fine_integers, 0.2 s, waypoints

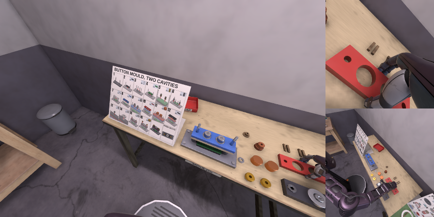R 531 -447 15, 0 0 -100, 100 -1 0, 53, tips 13 8 105, 20 74 106, 5 73 105, -8 34 48, -18 34 43. Base. Camera 124 30 558, 63 30 -72, 43 -90 0
53112,-44652,1470,22305,22077,30,5277,1308,812,10520,1966,7367,10570,544,7332,10517,-819,3432,4765,-1787,3392,4338,0,0,0

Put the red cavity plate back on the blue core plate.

53127,-44611,1873,22300,22071,49,3813,1385,2866,10238,1935,6533,10547,469,5961,10312,-825,3444,4734,-1761,3395,4342,-22,-9,0
